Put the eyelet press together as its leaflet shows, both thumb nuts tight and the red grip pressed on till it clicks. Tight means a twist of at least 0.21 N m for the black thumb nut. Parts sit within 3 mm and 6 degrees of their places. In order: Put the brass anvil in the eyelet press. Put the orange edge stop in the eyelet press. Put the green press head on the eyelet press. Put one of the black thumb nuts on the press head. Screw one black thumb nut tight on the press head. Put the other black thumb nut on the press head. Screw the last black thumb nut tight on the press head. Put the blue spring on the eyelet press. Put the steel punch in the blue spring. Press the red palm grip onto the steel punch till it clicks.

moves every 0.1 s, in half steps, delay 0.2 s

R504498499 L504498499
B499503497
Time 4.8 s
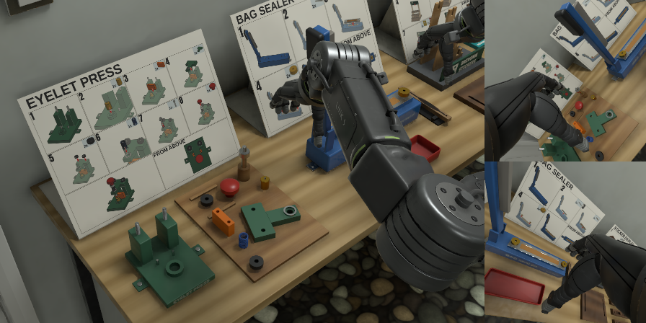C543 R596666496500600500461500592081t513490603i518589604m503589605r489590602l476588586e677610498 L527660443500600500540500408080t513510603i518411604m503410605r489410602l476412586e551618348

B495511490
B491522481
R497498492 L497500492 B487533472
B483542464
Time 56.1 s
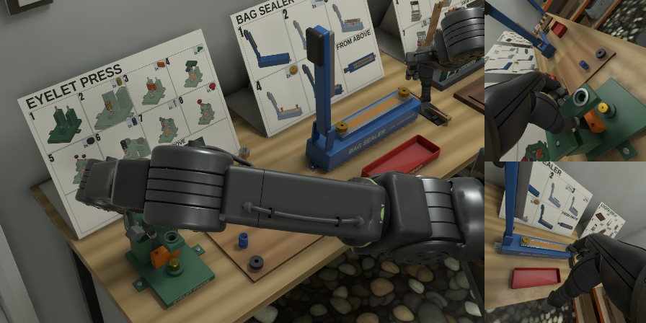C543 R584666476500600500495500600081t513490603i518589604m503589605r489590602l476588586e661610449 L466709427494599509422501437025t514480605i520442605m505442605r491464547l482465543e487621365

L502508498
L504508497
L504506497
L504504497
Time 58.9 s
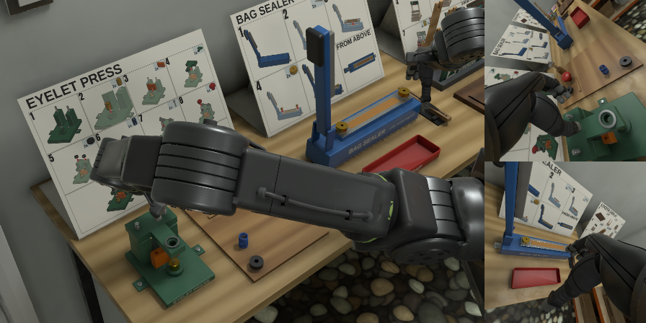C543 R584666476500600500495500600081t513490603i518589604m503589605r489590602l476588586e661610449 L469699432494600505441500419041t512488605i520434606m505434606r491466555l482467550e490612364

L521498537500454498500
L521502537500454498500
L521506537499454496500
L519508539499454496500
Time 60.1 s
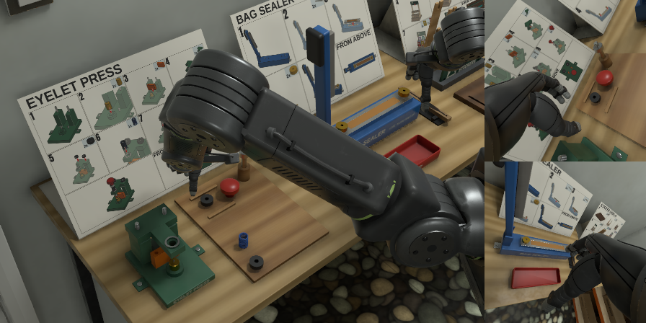C543 R584666476500600500495500600081t513490603i518589604m503589605r489590602l476588586e661610449 L478704453499600499519500402041t512488605i520434606m505434606r491466555l482467550e495603383

L518532533502454500500
L518532531500454500500
L517536527500454500500
L517542525500454500500
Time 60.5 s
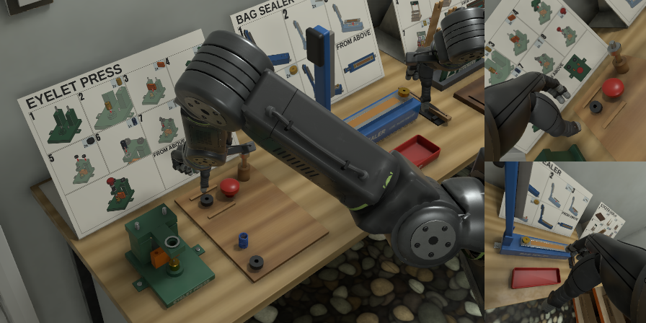C543 R584666476500600500495500600081t513490603i518589604m503589605r489590602l476588586e661610449 L481709459500600500545500411041t512488605i520434606m505434606r491466555l482467550e497604395

L514550522502456500500
L510554512502466500500
L507554505500480500500
L502546502e490544522
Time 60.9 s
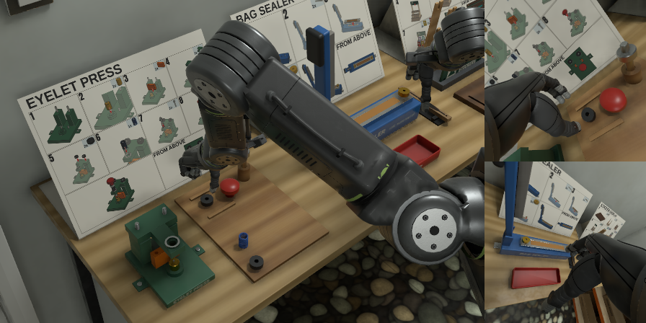C543 R584666476500600500495500600081t513490603i518589604m503589605r489590602l476588586e661610449 L483716464500600499567500426041t512488605i520434606m505434606r491466555l482467550e499609407

L502536500
L502522500
hold
hold
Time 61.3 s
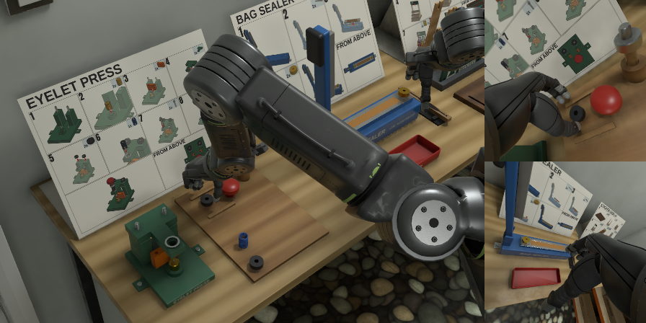C543 R584666476500600500495500600081t513490603i518589604m503589605r489590602l476588586e661610449 L484725465500600499574499432041t512488605i520434606m505434606r491466555l482467550e497616411

hold
hold
L502500498
L504504497
L504506497
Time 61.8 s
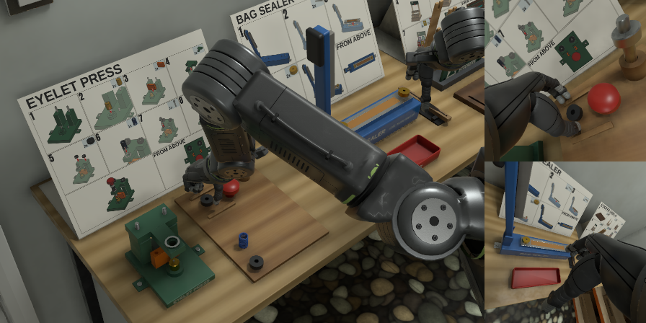C543 R584666476500600500495500600081t513490603i518589604m503589605r489590602l476588586e661610449 L484726465500600499574499432041t512488605i520434606m505434606r491466555l482467550e496618411

L504508497
L502510498
L502510498
hold
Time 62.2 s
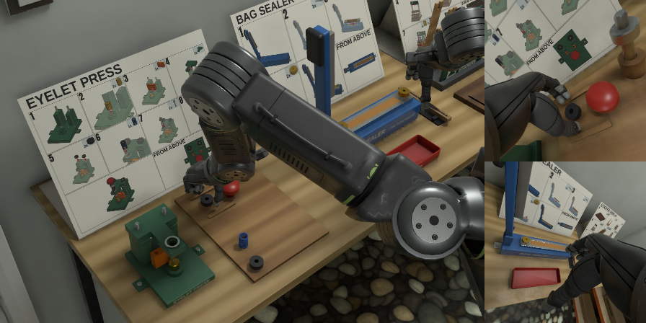C543 R584666476500600500495500600081t513490603i518589604m503589605r489590602l476588586e661610449 L484728465500600499574499432041t512488605i520434606m505434606r491466555l482467550e496619411

L502502498
hold
hold
Lt500497500i500503500m500503500
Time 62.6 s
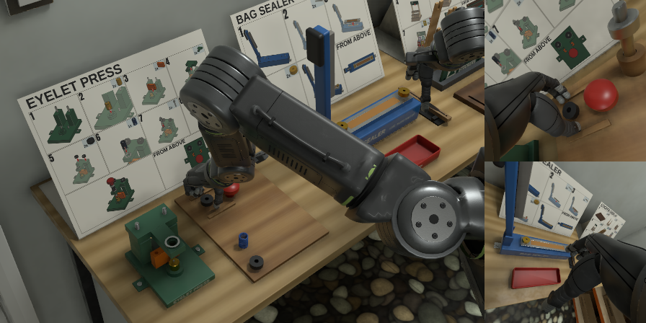C543 R584666476500600500495500600081t513490603i518589604m503589605r489590602l476588586e661610449 L484729465500600499574499432041t512488605i520434606m505434606r491466555l482467550e495620411

Lt500495500i500505500m500506500
Li500506500
Lt500495500i500506500m500506500
Lt500495500i500506500m500506500
Lt500495500i500506500m500506500
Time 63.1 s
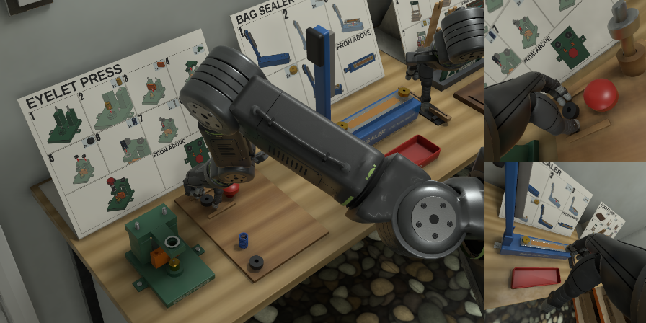C543 R584666476500600500495500600081t513490603i518589604m503589605r489590602l476588586e661610449 L484729465500600499574499432031t512483605i520439606m505439606r491466555l482467550e495621411

Lt500495500i500506500m500506500
Lt500499500i500507500m500501500
Lt500495499i500503499m500503499
Lt501486496i499506498m500506497r500500498l500500499
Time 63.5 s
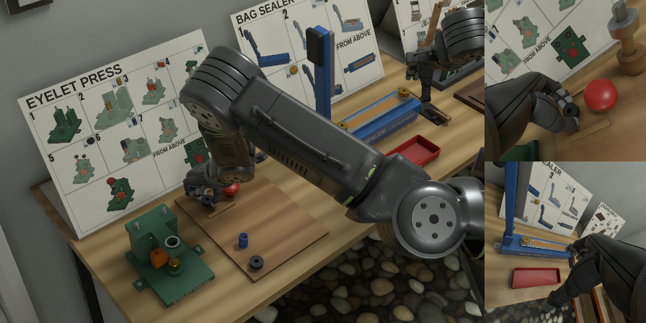C543 R584666476500600500495500600081t513490603i518589604m503589605r489590602l476588586e661610449 L484729465500600499574499432022t512480605i520445606m505445606r491466555l482467550e495621411

Lt502477493i498508497m499510496l500500498
Lt502482495i498507498m500508497r500500497l501500498
Ll501500498
Lt501484495i499508497r500500498l501499498
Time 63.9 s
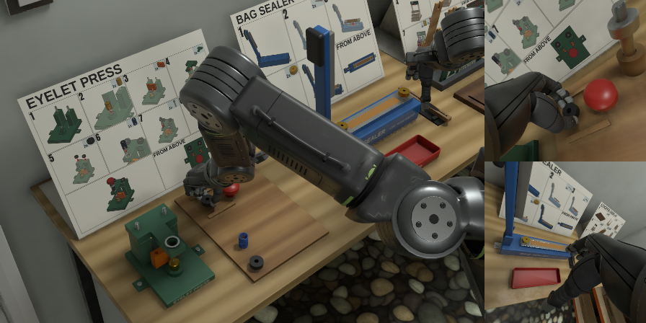C543 R584666476500600500495500600081t513490603i518589604m503589605r489590602l476588586e661610449 L484729465500600499574499432019t513478604i520446606m505445606r491466554l482467549e495621411

Lr500500498l500500498
L502490498502498500500
L502478498r500500498l500500498e509482503
L504458497500494500500
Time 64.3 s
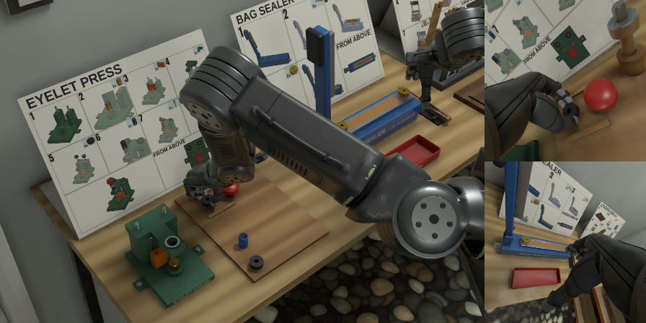C543 R584666476500600500495500600081t513490603i518589604m503589605r489590602l476588586e661610449 L484729465500600499574499432020t513478604i520446605m506445606r491466551l482466546e495621411

L504436497500490502500r500499498l500499498
L501422496500480502500t501483495m499509496r500499498
L496418491500470500500t502481494i498509497m499510495e523442482
L492422487500462500500t502478493i498510497m499511495l500499499e513454473
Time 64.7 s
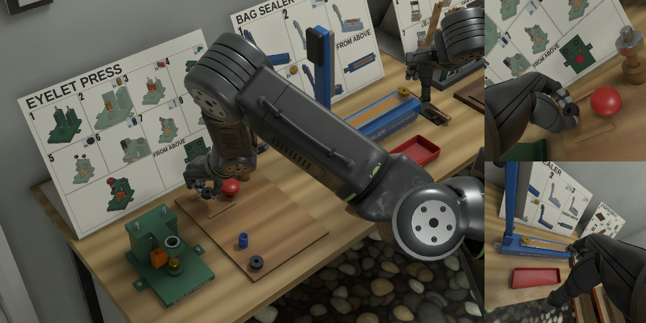C543 R584666476500600500495500600081t513490603i518589604m503589605r489590602l476588586e661610449 L484722465500600500576500435020t513478604i520446605m506445606r492466549l482466544e497615411

L489432484498458500500t502477492r500499499e502468469
L489442482498456500500e497480472
L488452478498454500500
L487460476498454500500
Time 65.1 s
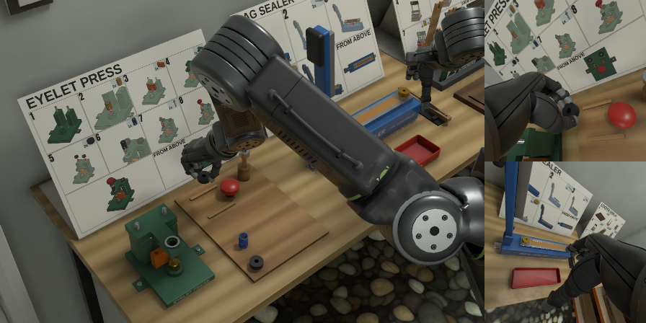C543 R584666476500600500495500600081t513490603i518589604m503589605r489590602l476588586e661610449 L482710463500600501588500453019t513478604i520446605m505446605r492465548l482465543e500606406

L485464474498454500500e500492488
L485468474500454500500e491504481
L485470474500454500500t501479493r500499499e487508482
L483476473500454500500
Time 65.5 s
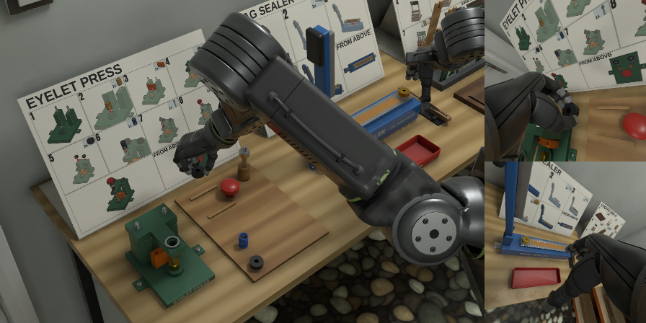C543 R584666476500600500495500600081t513490603i518589604m503589605r489590602l476588586e661610449 L480703460500600500598500478019t513478604i520446605m505445605r492465548l482465543e500604403

L483478475498454500500
L483484475498454500500
L485486474498454500500
L484490470500456500500t500482494i499509497m500510496
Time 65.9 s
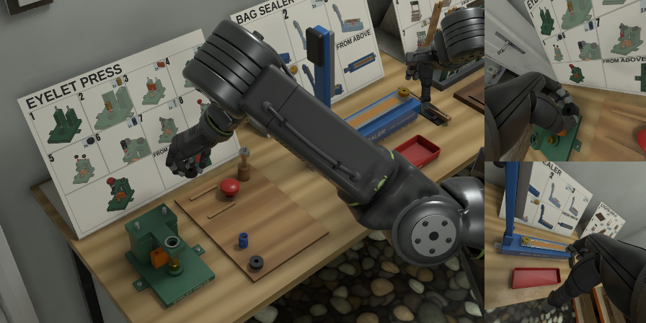C543 R584666476500600500495500600081t513490603i518589604m503589605r489590602l476588586e661610449 L477699456500600500600500505019t513478604i520446605m505445605r492464547l482465543e498604400

L481494465500456500500t499484495i499508498m500509497e504500509
L476498460500456502500t499485496i499507498m500508497
L474500456498454502500e503500508
L471500454498454500500t501485496
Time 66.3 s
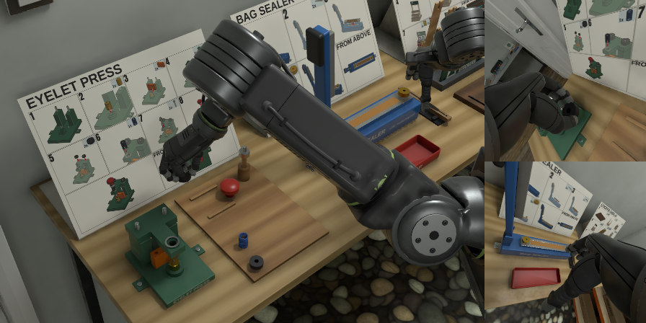C543 R584666476500600500495500600081t513490603i518589604m503589605r489590602l476588586e661610449 L473698451501600500595499531019t512478604i520446605m505445605r492464547l482465543e498604400

L471502454498454500500
L474504456500454500500e496510503
L477508462500454500500e505504515
L484508470500458500500
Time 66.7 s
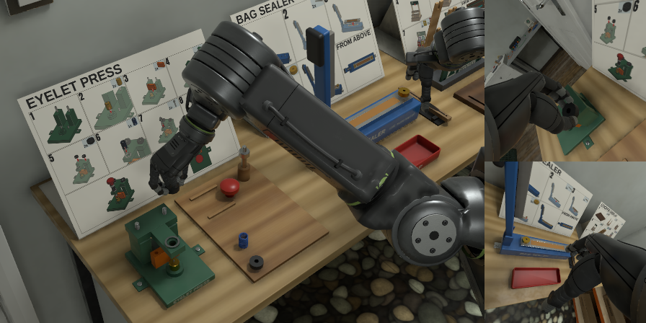C543 R584666476500600500495500600081t513490603i518589604m503589605r489590602l476588586e661610449 L468698443501600500583500555019t512478604i520447605m505445605r492464547l482465543e498605400

L491510481498462502500
L496512489498470502500e503514526
L499518494500478500500
L501518496500486500500t502483495m500509496e505510526
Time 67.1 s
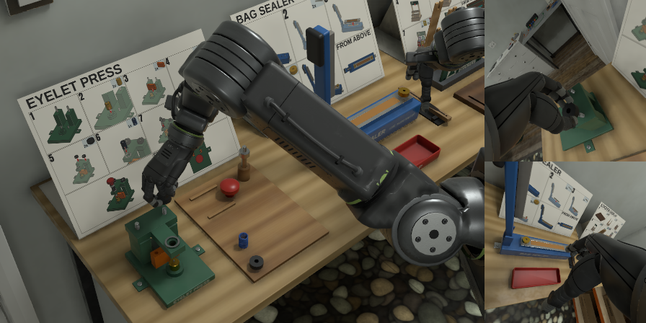C543 R584666476500600500495500600081t513490603i518589604m503589605r489590602l476588586e661610449 L465700439500600500567500574019t512478604i520447605m505445605r492464547l482465543e498606402

L502510498500492500500
L504504497
Lt502484496m500509497
hold
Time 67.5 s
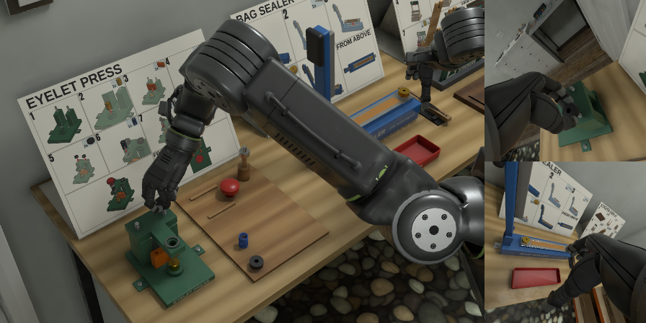C543 R584666476500600500495500600081t513490603i518589604m503589605r489590602l476588586e661610449 L465703439500600499561500579019t512478604i520447605m505445605r492464547l482465543e499607406

hold
L502498500
L502498502
L502500502
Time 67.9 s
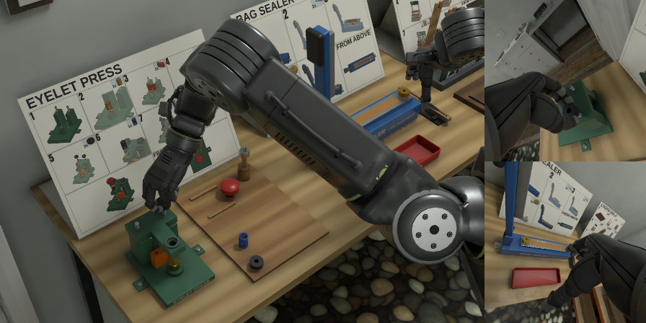C543 R584666476500600500495500600081t513490603i518589604m503589605r489590602l476588586e661610449 L465703439500600499561500579019t513478605i520447605m506445605r492464547l482465543e499607406

L502502500
L502504498
L502504498
L502504498
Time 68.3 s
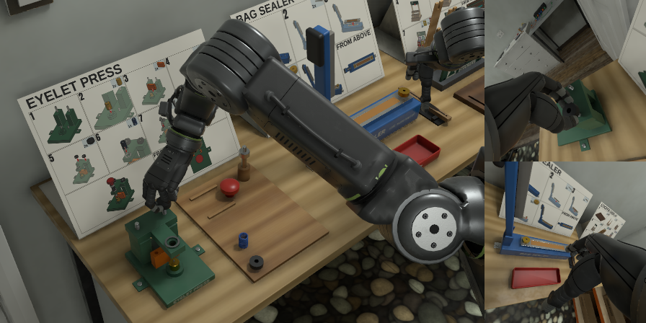C543 R584666476500600500495500600081t513490603i518589604m503589605r489590602l476588586e661610449 L465704439500600499561500579019t513478605i520447605m506445605r492464547l482465543e499608406

L502504498
hold
hold
Lt501482494i498508497m499510496
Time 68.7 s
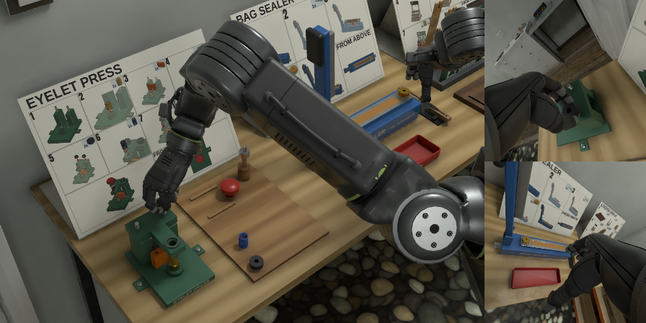C543 R584666476500600500495500600081t513490603i518589604m503589605r489590602l476588586e661610449 L465705439500600499561500579019t513478605i520447605m506445605r492464547l482465543e499608407

Lt501484495i499507498m499509496
hold
hold
L504500497
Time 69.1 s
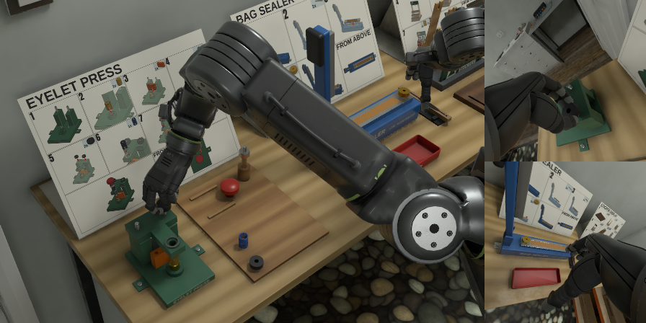C543 R584666476500600500495500600081t513490603i518589604m503589605r489590602l476588586e661610449 L465705439500600499561500579019t513478604i520447605m505445605r492464547l482465543e498609407

hold
L504502497
L501502496
hold
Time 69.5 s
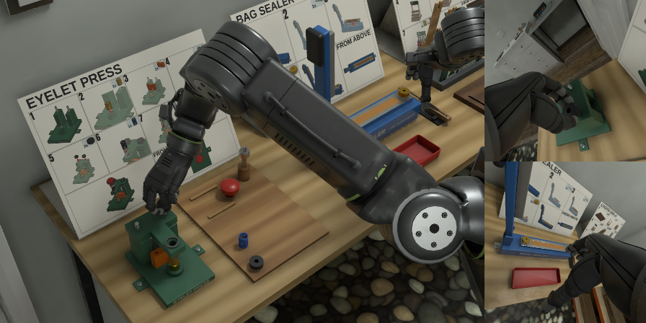C543 R584666476500600500495500600081t513490603i518589604m503589605r489590602l476588586e661610449 L465705439500600499561500579019t513478604i521447605m505445605r492464547l482465543e499609407

L502500498
hold
hold
hold
L502500498
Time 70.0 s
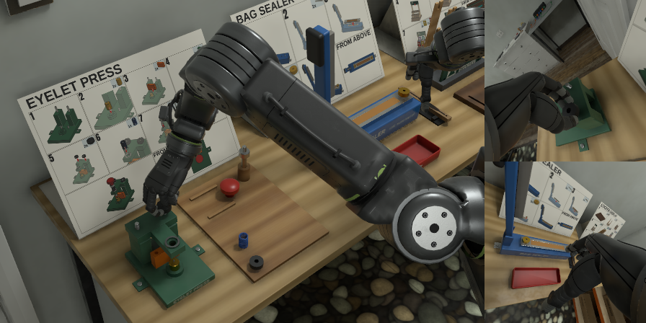C543 R584666476500600500495500600081t513490603i518589604m503589605r489590602l476588586e661610449 L465706439500600499561500579019t513478604i521447605m505445605r492464547l482465543e498609407

L502502498
L502504498
hold
hold
L502500498
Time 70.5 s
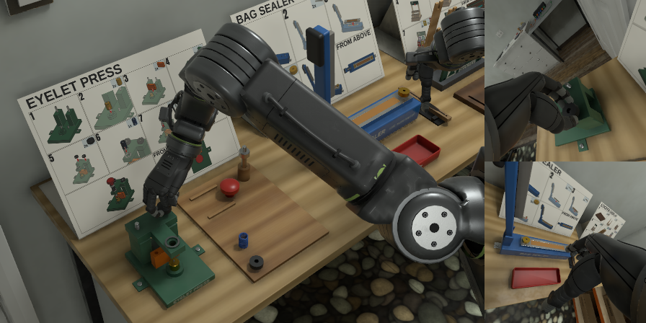C543 R584666476500600500495500600081t513490603i518589604m503589605r489590602l476588586e661610449 L465707439500600499561500579019t513478604i521447605m505445605r492464547l482465543e498610407

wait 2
Lt501483495i498507498m500509497
L502500498500502500500t501481494i498508497m500510496
L502500500500512500500t501479493i498509497m500511496
L502500498500524500500t501478493i498510497
L502500498502542500500
L502500500502556500500
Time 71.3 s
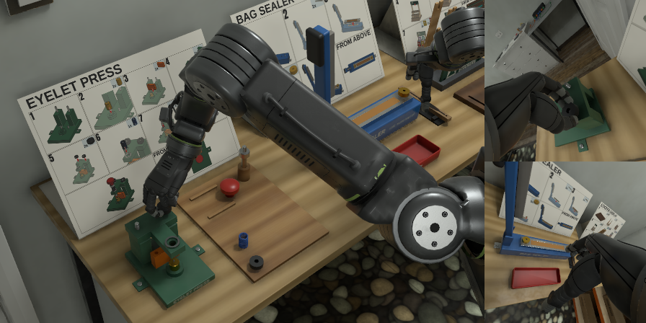C543 R584666476500600500495500600081t513490603i518589604m503589605r489590602l476588586e661610449 L465707439500600499562500578019t513478604i520447605m506445605r492464547l482465543e498610407

L504500499500566500500e507476482
L504500499500570500500
L504502499500572500500
L504500497500572500500e488490455
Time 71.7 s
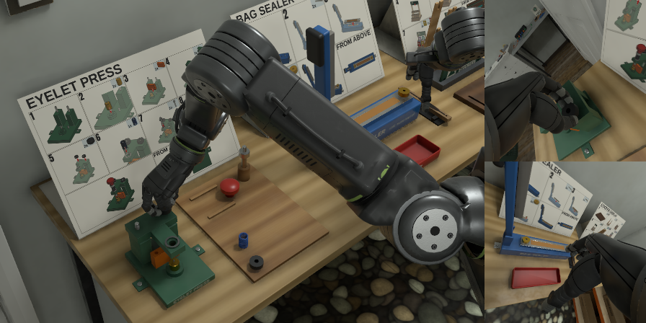C543 R584666476500600500495500600081t513490603i518589604m503589605r489590602l476588586e661610449 L465707439500600500582500557019t513478604i520447605m506446605r492464547l482465543e499606404

L504500499500572500500
L502500500500572500500
L504500499500572500500
L504500499500572500500
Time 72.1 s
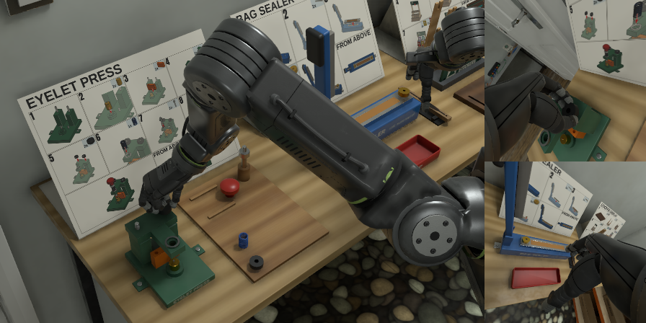C543 R584666476500600500495500600081t513490603i518589604m503589605r489590602l476588586e661610449 L465707439500600500598500519018t513478604i520447605m506446605r492464547l482465543e498603398

L504500499500572500500
L504502497502572500500e492498459
L504500497502572500500
L504500497500572500500
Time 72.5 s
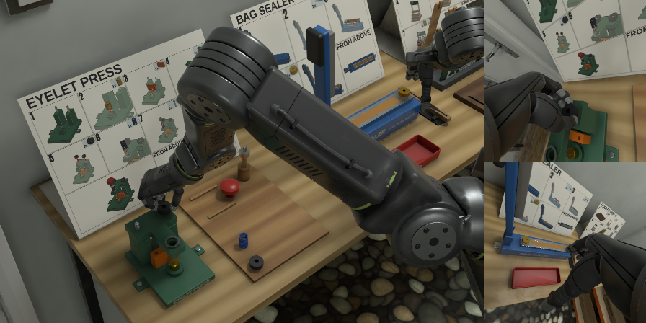C543 R584666476500600500495500600081t513490603i518589604m503589605r489590602l476588586e661610449 L465707439500600499597500478018t513478604i520447605m506446605r492464547l482465543e497602391

L504500497500572500500
L504500497500572500500
L504500497500570500500
L504500497500570500500
